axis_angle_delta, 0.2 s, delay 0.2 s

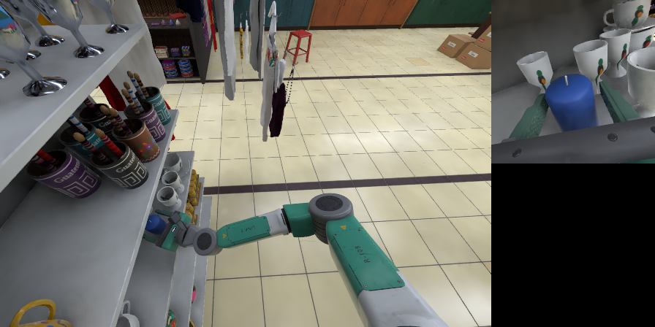R 589 -68 847, 97 16 -18, 17 -99 0, 72. Base. Camera 233 -65 1416, 27 -53 -81, -89 -45 0

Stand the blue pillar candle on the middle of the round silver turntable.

position: 0.0 0.0 0.0; rotation: -0.10 0.02 0.99 0.1; gripper: 3.6
